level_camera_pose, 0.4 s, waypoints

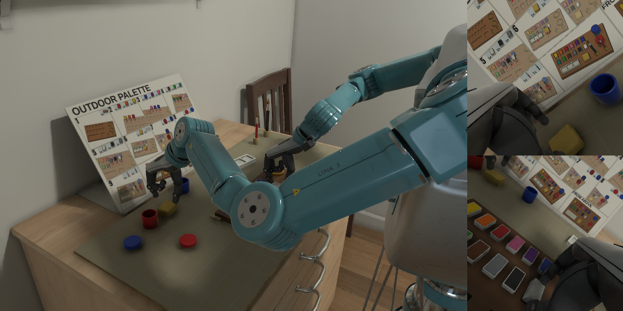R 124 511 842, -1 99 -13, -83 6 55, 14, tips 15 26 124, 16 65 125, 6 45 63. L -171 495 749, 0 100 0, 90 0 -43, 27, tips 15 -18 124, 15 -76 125, 6 -43 74. Base. Camera 554, 0 45 89, 100 0 0
R531628461499599487417506555014t500500500i500500500m500500500 L457624437500600500590500457027t500500500i500500500m500500500 B500500500

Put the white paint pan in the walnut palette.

R531629460498600498417500556000t502519495i503481494
